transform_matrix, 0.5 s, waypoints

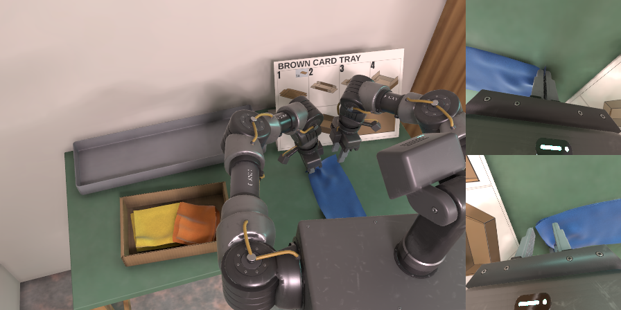R 630 -70 47, -4 8 -100, -98 -20 2, 36. L 599 21 16, 4 -20 -98, 98 21 0, 3. Base. Camera -242 295 1203, 61 -2 -79, -6 -100 -2
right matrix: 0.200 -0.979 -0.039 0.630 -0.976 -0.202 0.082 -0.070 -0.088 0.022 -0.996 0.047; gripper: 0.036
left matrix: -0.203 0.979 0.038 0.599 0.958 0.206 -0.200 0.021 -0.204 -0.005 -0.979 0.016; gripper: 0.003
base: 0.000 0.000 0.000

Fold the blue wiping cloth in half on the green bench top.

right matrix: 0.199 -0.979 -0.046 0.634 -0.976 -0.202 0.077 -0.064 -0.084 0.029 -0.996 0.039; gripper: 0.039
left matrix: -0.202 0.979 0.041 0.599 0.954 0.206 -0.219 0.021 -0.223 -0.005 -0.975 0.014; gripper: 0.000
